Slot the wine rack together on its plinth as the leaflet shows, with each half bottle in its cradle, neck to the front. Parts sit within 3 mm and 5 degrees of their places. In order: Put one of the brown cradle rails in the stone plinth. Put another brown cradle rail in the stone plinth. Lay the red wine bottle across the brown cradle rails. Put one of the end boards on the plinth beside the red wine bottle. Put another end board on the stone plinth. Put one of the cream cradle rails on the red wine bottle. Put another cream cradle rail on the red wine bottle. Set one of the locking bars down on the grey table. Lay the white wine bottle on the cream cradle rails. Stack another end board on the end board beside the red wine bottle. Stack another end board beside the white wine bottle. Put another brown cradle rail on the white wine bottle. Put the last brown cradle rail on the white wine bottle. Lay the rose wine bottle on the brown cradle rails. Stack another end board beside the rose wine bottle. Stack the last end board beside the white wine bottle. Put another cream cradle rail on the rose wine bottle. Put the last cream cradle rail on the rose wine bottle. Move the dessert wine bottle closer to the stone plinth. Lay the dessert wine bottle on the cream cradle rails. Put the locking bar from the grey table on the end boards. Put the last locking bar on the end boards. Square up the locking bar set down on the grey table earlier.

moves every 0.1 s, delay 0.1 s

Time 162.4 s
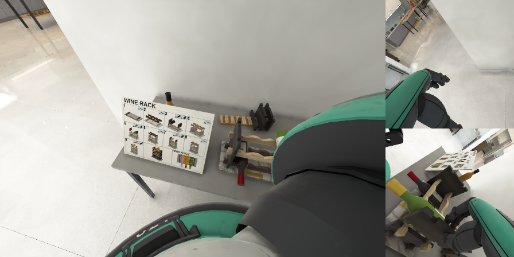C552 R610596317506596526404499526008t515536624i524558626m506558625r490542556l478542551e601573230 L368519297500600501544501410096t515512623i521394624m504394625r487393622l472396602e380539227 E473550

hold
hold
hold
R499501502501500499500
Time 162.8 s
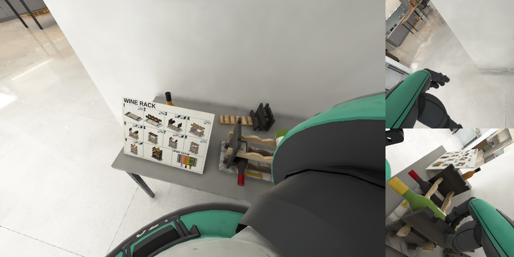C552 R610597316506597525404499527008t515536624i524558625m506558625r489543556l478542551e600574229 L368519297500600501544501410096t515512623i521394624m504394625r487393622l472396602e380539227 E473550

R499504504
R499507503
R500508501
R500509499
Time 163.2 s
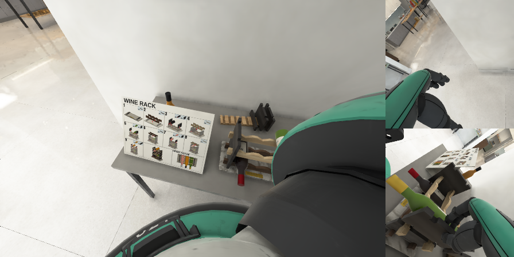C552 R610599317507596526404500527008t515536624i524558625m506558625r489543556l478542551e600574229 L368519297500600501544501410096t515512623i521394624m504394625r487393622l472396602e380539227 E473550

R500510499
R500509499
R500508499
R500505499
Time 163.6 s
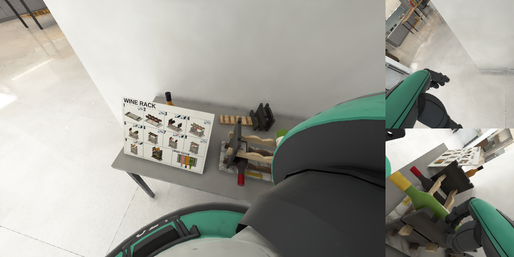C552 R610603317507596526404500527008t515536624i524558625m506558625r489543556l478542551e599575229 L368519297500600501544501410096t515512623i521394624m504394625r487393622l472396602e380539227 E473550

R500503500
hold
hold
hold
